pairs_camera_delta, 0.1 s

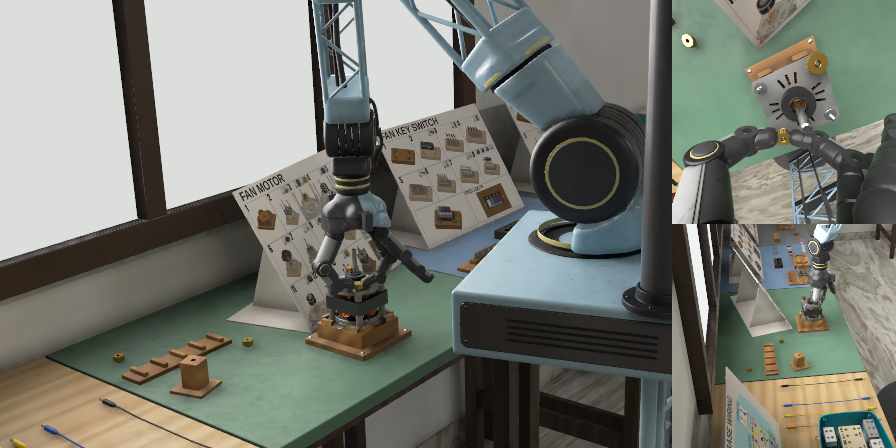R 39 112 1743, 5 96 28, 93 -16 34, 12, tips 0 -20 159, 30 125 157, 0 16 162, -30 121 161. Base. Camera 1524, -6 -96 -29

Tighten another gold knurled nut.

position x=+0 y=+1 z=+0 grip=-12 thumb thumb_x=+0 thumb_y=+6 thumb_z=-4 index index_x=+0 index_y=-4 index_z=+3 middle middle_x=+0 middle_y=-12 middle_z=-7 ring ring_x=+0 ring_y=+2 ring_z=-2
